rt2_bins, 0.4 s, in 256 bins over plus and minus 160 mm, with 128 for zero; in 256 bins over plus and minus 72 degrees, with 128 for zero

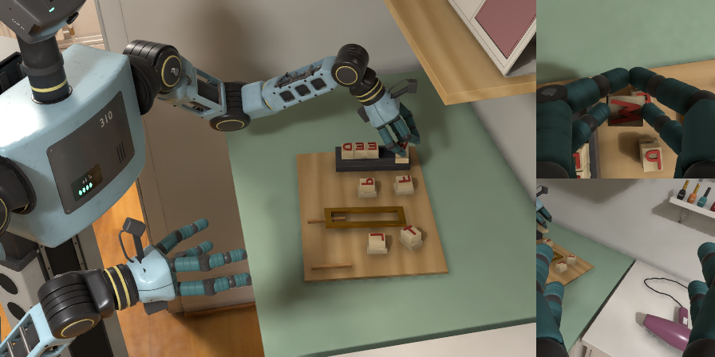R 465 -136 361, 53 85 -7, 83 -49 28, 112, tips 19 -66 131, 19 66 131, -19 66 131, -19 -66 131. L 488 531 123, 51 19 -84, 37 -93 1, 0, tips 19 9 127, 19 -4 124, -19 -21 130, -19 21 130. Base. Camera 996 -806 1141, -43 66 -61, 87 49 -8

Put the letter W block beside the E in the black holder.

0 128 128 128 128 128 128 0 128 128 128 128 128 128 128 128 128 128 128 128 98 154 112 128 129 133 255 128 128 128 128 128 128 128 128 128 128 128 128 128 128 128
